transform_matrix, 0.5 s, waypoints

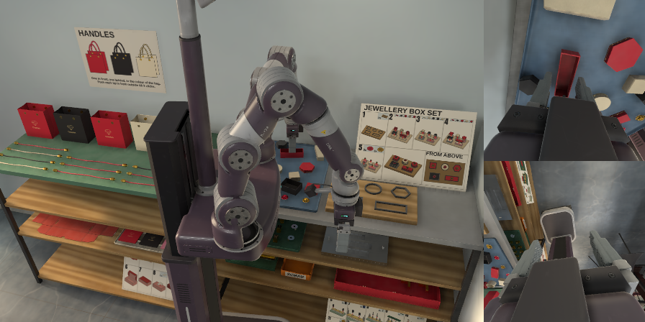R 329 -117 251, 0 0 -100, 0 -100 0, 94. L 155 618 53, 0 0 -100, 9 -100 0, 47. Base. Camera 245 -1033 1122, -15 81 -57, 99 15 -6
right matrix: 1.000 0.000 -0.001 0.329 0.000 -1.000 -0.002 -0.117 -0.001 0.002 -1.000 0.251; gripper: 0.094
left matrix: 0.996 0.090 0.003 0.155 0.090 -0.996 -0.003 0.618 0.002 0.003 -1.000 0.053; gripper: 0.047
base: 0.000 0.000 0.000

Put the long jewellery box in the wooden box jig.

right matrix: 1.000 0.000 -0.001 0.329 0.000 -1.000 -0.001 -0.117 -0.001 0.001 -1.000 0.251
left matrix: 0.996 0.084 -0.004 0.155 0.084 -0.996 0.000 0.614 -0.004 0.000 -1.000 0.029
